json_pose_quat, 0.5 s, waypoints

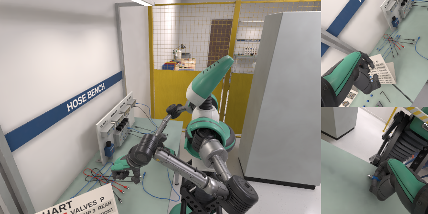R 227 -111 -4, -1 -20 -98, -100 3 0, 0, tips 18 36 105, 19 56 107, 7 44 68, -10 41 61, -21 40 55. L 290 483 380, 0 0 -100, -91 42 0, 10, tips 17 -29 107, 18 -65 108, 6 -44 74, -10 -40 66, -21 -39 60. Base. Camera 77 950 886, 18 -90 -40, -98 -20 -1
{"right": {"position": [0.227, -0.111, -0.004], "rotation": [0.073, 0.694, -0.713, 0.070], "gripper": 0.000, "thumb": [0.018, 0.036, 0.105], "index": [0.019, 0.056, 0.107], "middle": [0.007, 0.044, 0.068], "ring": [-0.010, 0.041, 0.061], "little": [-0.021, 0.040, 0.055]}, "left": {"position": [0.290, 0.483, 0.380], "rotation": [0.000, 0.538, -0.843, 0.001], "gripper": 0.010, "thumb": [0.017, -0.029, 0.107], "index": [0.018, -0.065, 0.108], "middle": [0.006, -0.044, 0.074], "ring": [-0.010, -0.040, 0.066], "little": [-0.021, -0.039, 0.060]}, "base": [0.000, 0.000, 0.000]}

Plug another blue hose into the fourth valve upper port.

{"right": {"position": [0.226, -0.111, 0.044], "thumb": [0.020, 0.054, 0.094], "index": [0.023, 0.038, 0.096], "middle": [0.007, 0.044, 0.064], "ring": [-0.010, 0.041, 0.057], "little": [-0.021, 0.041, 0.052]}, "left": {"position": [0.291, 0.482, 0.380], "rotation": [-0.001, 0.538, -0.843, -0.002], "thumb": [0.017, -0.029, 0.106], "index": [0.017, -0.065, 0.108], "middle": [0.006, -0.044, 0.075], "little": [-0.021, -0.040, 0.059]}}
